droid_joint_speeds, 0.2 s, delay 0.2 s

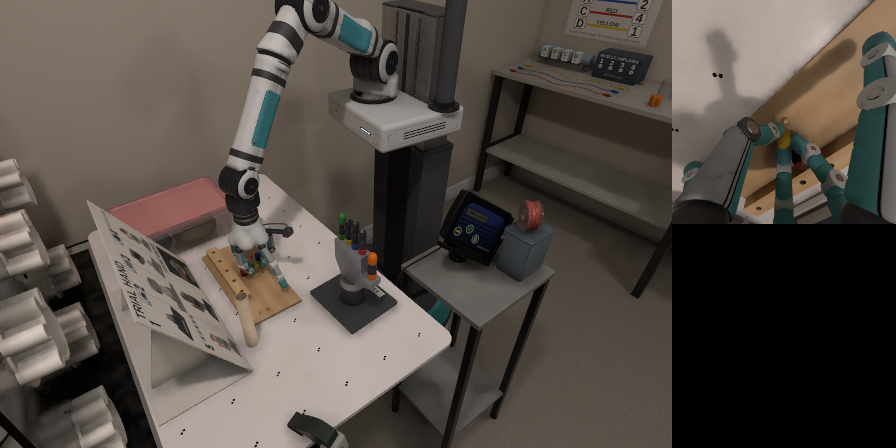R joints -27 52 93 0 35 27, 569 257 27, 0 0 -100, 100 0 0, 11, tips 0 -13 146, 107 -35 133, 8 10 147, -9 12 147, -106 -34 136. Torso joints 715. Base. Camera 730 1063 743, -35 -72 -60, -89 46 -3

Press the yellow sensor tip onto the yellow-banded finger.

[-0.05, -0.48, 0.37, 0.04, -0.11, 0.00, 1.00, 0.000, 0.000, 0.000, -0.016, 0.005, 0.009, 0.000, 0.000, 0.000, 0.000, 0.000, 0.000, 0.016, 0.006, 0.010, 0.000, 0.000, 0.000, 0.00]
